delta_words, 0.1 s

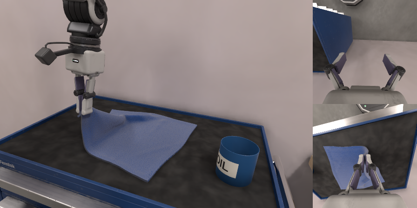R -159 197 466, -6 100 -7, -87 -1 49, 4. L -611 123 661, 0 100 0, -94 0 34, 96. Camera 321, 2 36 93, 100 -5 0

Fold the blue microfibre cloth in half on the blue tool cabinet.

R right 45 up 1 near 28 tipaway 1 tipright 1 close 3 L right 0 tipaway 0
